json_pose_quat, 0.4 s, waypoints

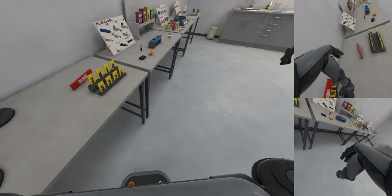R 421 -582 273, 0 0 -100, 99 10 0, 40, tips 16 18 123, 26 75 125, 6 75 124, -13 40 66. L 470 521 372, 0 0 -100, -100 0 0, 96, tips 17 13 122, 29 -106 123, 6 -107 125, -18 -107 121. Base. Camera 130 -7 459, 67 -5 -74, -8 -100 0
{"right": {"position": [0.421, -0.582, 0.273], "rotation": [0.000, -0.670, -0.742, 0.001], "gripper": 0.040, "thumb": [0.016, 0.018, 0.123], "index": [0.026, 0.075, 0.125], "middle": [0.006, 0.075, 0.124], "ring": [-0.013, 0.040, 0.066]}, "left": {"position": [0.470, 0.521, 0.372], "rotation": [0.001, 0.707, -0.707, -0.001], "gripper": 0.096, "thumb": [0.017, 0.013, 0.122], "index": [0.029, -0.106, 0.123], "middle": [0.006, -0.107, 0.125], "ring": [-0.018, -0.107, 0.121]}, "base": [0.000, 0.000, 0.000]}

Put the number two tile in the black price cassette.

{"right": {"position": [0.421, -0.580, 0.274], "rotation": [-0.001, -0.669, -0.743, 0.002], "thumb": [0.017, 0.018, 0.123]}, "left": {"position": [0.469, 0.522, 0.372], "rotation": [0.000, 0.707, -0.707, 0.000]}, "base": [-0.002, 0.000, 0.147]}
